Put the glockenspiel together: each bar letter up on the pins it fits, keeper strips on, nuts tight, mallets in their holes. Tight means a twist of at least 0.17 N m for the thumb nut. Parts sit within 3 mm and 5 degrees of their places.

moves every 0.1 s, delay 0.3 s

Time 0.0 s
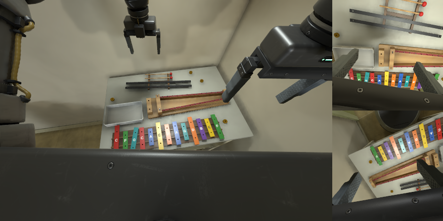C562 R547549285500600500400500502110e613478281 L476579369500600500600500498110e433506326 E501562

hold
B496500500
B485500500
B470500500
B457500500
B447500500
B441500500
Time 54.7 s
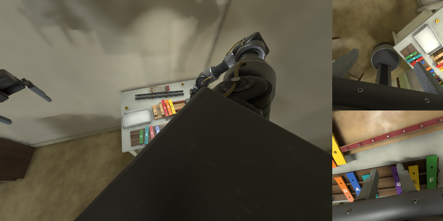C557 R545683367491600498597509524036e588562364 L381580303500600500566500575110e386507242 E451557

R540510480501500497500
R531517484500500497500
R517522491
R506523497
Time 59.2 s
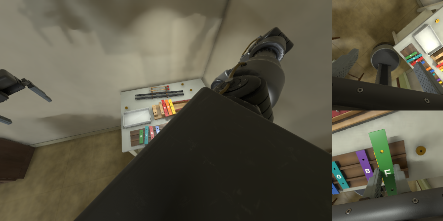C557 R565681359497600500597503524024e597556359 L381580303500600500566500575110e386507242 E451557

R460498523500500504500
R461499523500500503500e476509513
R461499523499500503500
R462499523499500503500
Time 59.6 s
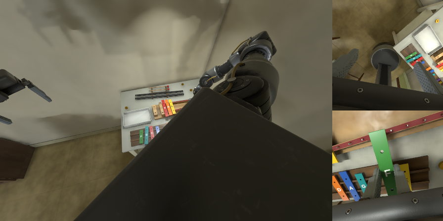C557 R548681368492600498597508524024e590561363 L381580303500600500566500575110e386507242 E451557

R463499522499500504500
R465500521
R470504517500500503500
R476510513
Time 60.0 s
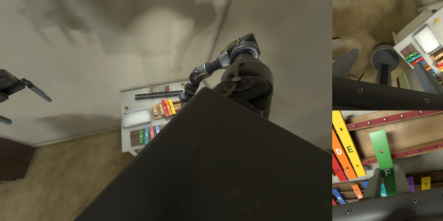C557 R533681378488599497596513524024e580565368 L381580303500600500566500575110e386507242 E451557

R486514507
R495515502
R500512500
R500508499500500501500
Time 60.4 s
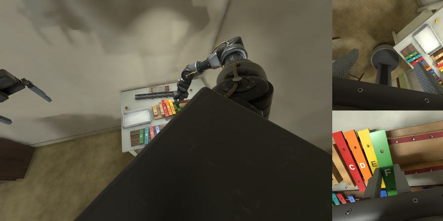C557 R520683385483599496596517524024e571569371 L381580303500600500566500575110e386507242 E451557

hold
hold
hold
R501499501
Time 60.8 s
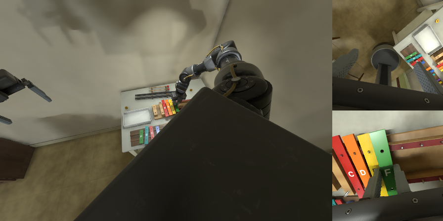C557 R519688386483599496596517524024e568573371 L381580303500600500566500575110e386507242 E451557

hold
R502501500
R501503500
R501504500
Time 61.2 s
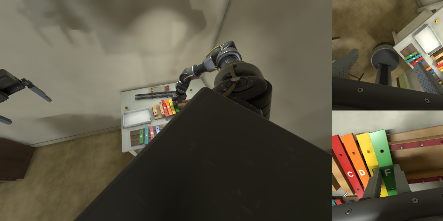C557 R519689386483598496596518524024e568573371 L381580303500600500566500575110e386507242 E451557

R500504499
R500503499
hold
R500500500
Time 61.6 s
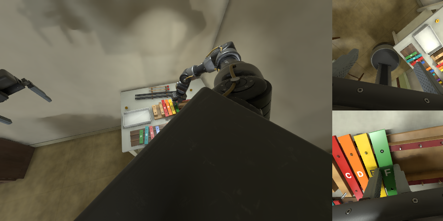C557 R519690386483598496596518524024e567573371 L381580303500600500566500575110e386507242 E451557

hold
hold
R500500500500500500515
R500500500500500500512
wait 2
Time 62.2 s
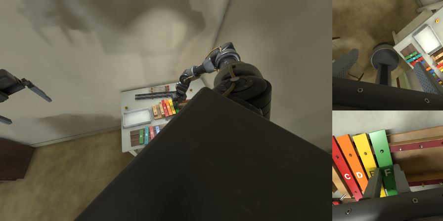C557 R519691386483598496596518524024e567574371 L381580303500600500566500575110e386507242 E451557

hold
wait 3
R500496500
R500491500500500500494
R499483499
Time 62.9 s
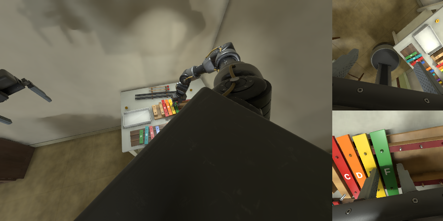C557 R519691386483598496596518523036e567574371 L381580303500600500566500575110e386507242 E451557

R497478496500501499500
R487481486e499489503
R477488475500502498500
R468495467500503497500
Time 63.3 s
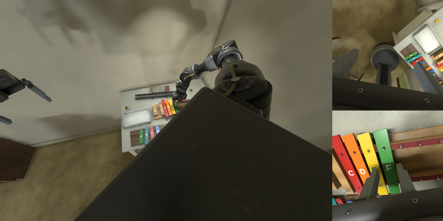C557 R519686386483598496596518523030e569572371 L381580303500600500566500575110e386507242 E451557

R464500463500503497500
R463502461500503497500
R464502459500504496500
R464501460501504496500e458514504
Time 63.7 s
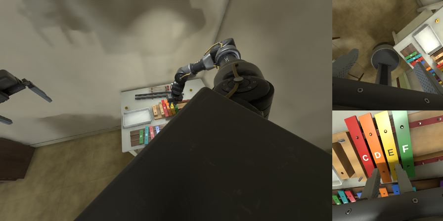C557 R509682376486599497597515520030e566570373 L381581303500600500566500575110e386507242 E451557

R463501459501503497500e453514502
R463501460500503497500
R464501460500503497500
R464501459500503496500
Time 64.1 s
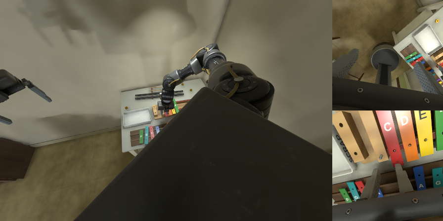C557 R494682359490600499598510515030e551576374 L381580303500600500566500575110e386507242 E451557

R465501459500503496500
R463500460500504497500
R464501461501504497500
R469508465501503497500e450513479
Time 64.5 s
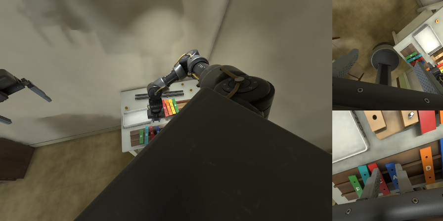C557 R479683342495600499599505511030e531583373 L381580303500600500566500575110e386507242 E451557

R475516471500502497500e460514478
R486522483e478515483
R495524494
R501519500
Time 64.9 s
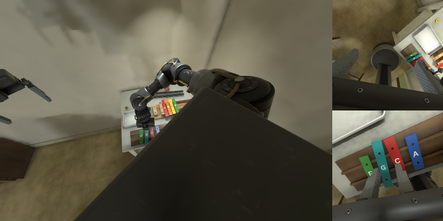C557 R465685327499600500600501506030e509588365 L381580303500600500566500575110e387507242 E451557

R501512500
hold
R500502499
hold
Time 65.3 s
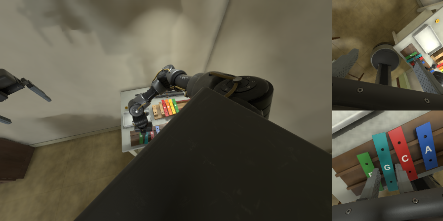C557 R463693325501600500600499505030e503594360 L381580303500600500566500575110e386507242 E451557

hold
hold
hold
R500502500
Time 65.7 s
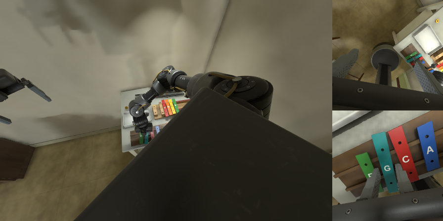C557 R463694324500600500600500505030e504595360 L381580303500600500566500575110e387507242 E451557

R499504500501500500500
R499509501
R499511501
R500510501
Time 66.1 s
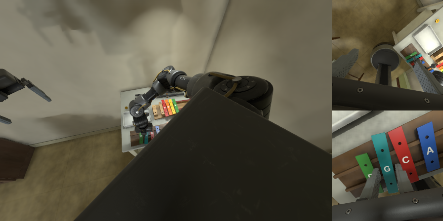C557 R463695324500600500600500505030e504595359 L381580303500600500566500575110e386507242 E451557

R500506500
hold
R500501499
hold
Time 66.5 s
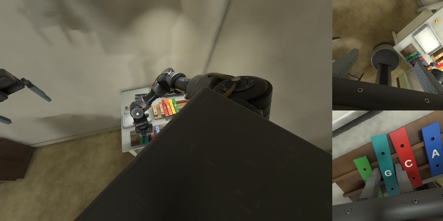C557 R463699325500600500600500505030e503597358 L381580303500600500566500575110e387507242 E451557

R500500500
hold
hold
R500500500500500500470
hold
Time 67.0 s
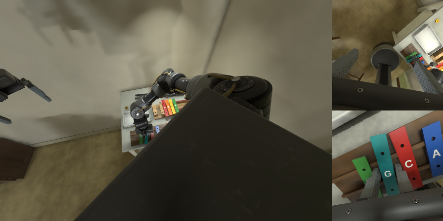C557 R463699325500600500600500505030e503598358 L381580303500600500566500575110e387507242 E451557

hold
hold
hold
hold
R500497500
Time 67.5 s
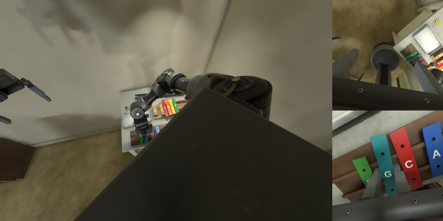C557 R463699325500600500600500505024e503598358 L381580303500600500566500575110e386507242 E451557

R500494500
R500487499
R500481499
R500474499
R502470501
R509469508500499501500
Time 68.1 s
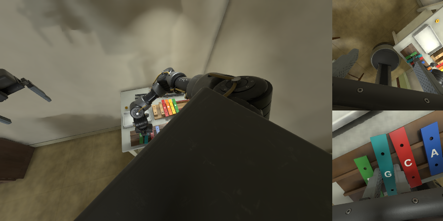C557 R463697325500600500600500505024e504596358 L381580303500600500566500575110e387507242 E451557

R517472517
R527482526499498502500
R532493531499497502500e544485520
R535499533499497502500e548487517
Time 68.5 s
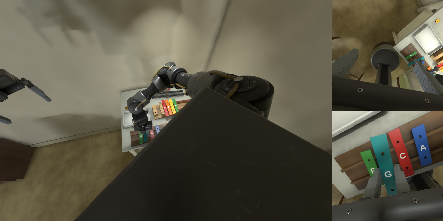C557 R464685326499600501600501506024e505590363 L381580303500600500566500575110e387507242 E451557

R534500534500497503500e549487514
R533501533500497503500
R532501533500498503500
R534500532499498503500
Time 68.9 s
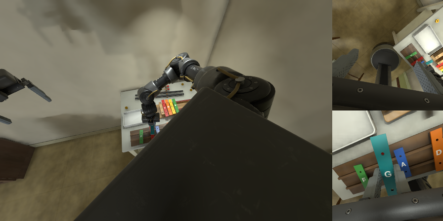C557 R476681337497600500600503509024e522584371 L381580303500600500566500575110e386507242 E451557

R536499532499497503500
R536499533500497503500
R534500534500497502500
R532500534500497502500
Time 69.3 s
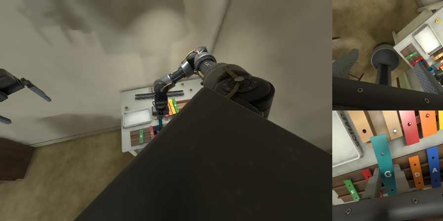C557 R490681351493600499599507513024e543579374 L381580303500600500566500575110e387507242 E451557

R532500535500498503500e531485497
R532499533500498503500
R532498532500497503500
R533498531500497502500
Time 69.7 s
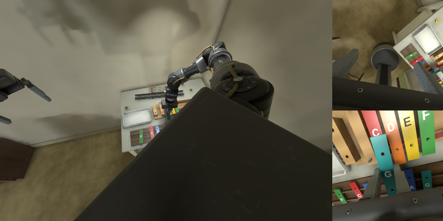C557 R504681365489599498598511517024e559574373 L381580303500600500566500575110e386507242 E451557

R533498530500498502500
R528502527500498502500
R522507523500498502500
R512513514
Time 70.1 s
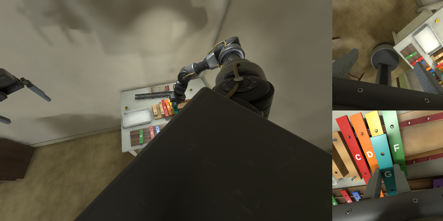C557 R517681379485599497597515521024e570568372 L381580303500600500566500575110e387507242 E451557

R505516506
R500514500
R500509499
hold
